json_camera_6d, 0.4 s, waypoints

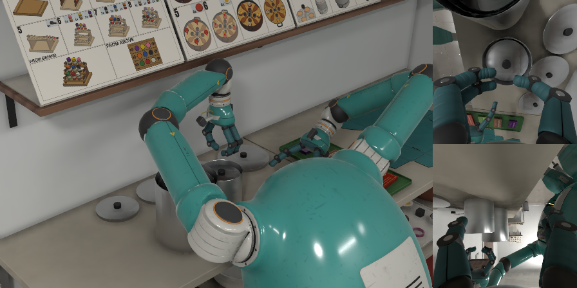R 219 81 2005, -61 76 -22, 68 36 -65, 126, tips 0 -75 145, 12 74 147, -12 74 147. L 14 23 1928, 3 91 42, -68 -29 68, 25, tips 0 22 129, 12 -21 131, -12 -20 131. Base. Camera 1110, 1 -88 -47
{"right": {"position": [0.219, 0.081, 2.005], "rotation": [0.416, 0.539, 0.733, 0.675, 0.356, -0.646], "gripper": 0.126, "thumb": [0.000, -0.075, 0.145], "index": [0.012, 0.074, 0.147], "middle": [-0.012, 0.074, 0.147]}, "left": {"position": [0.014, 0.023, 1.928], "rotation": [-0.737, 0.307, -0.602, -0.675, -0.289, 0.679], "gripper": 0.025, "thumb": [0.000, 0.022, 0.129], "index": [0.012, -0.021, 0.131], "middle": [-0.012, -0.020, 0.131]}, "base": [0.000, 0.000, 0.000]}

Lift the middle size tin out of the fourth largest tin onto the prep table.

{"right": {"position": [0.219, 0.081, 2.005], "rotation": [0.416, 0.539, 0.732, 0.675, 0.356, -0.646], "gripper": 0.126, "thumb": [0.000, -0.075, 0.145], "index": [0.012, 0.074, 0.146], "middle": [-0.012, 0.073, 0.147]}, "left": {"position": [0.015, 0.083, 1.962], "rotation": [-0.737, 0.313, -0.599, -0.675, -0.299, 0.674], "gripper": 0.025, "thumb": [0.000, 0.022, 0.129], "index": [0.012, -0.021, 0.131], "middle": [-0.012, -0.021, 0.130]}, "base": [0.000, 0.000, 0.000]}
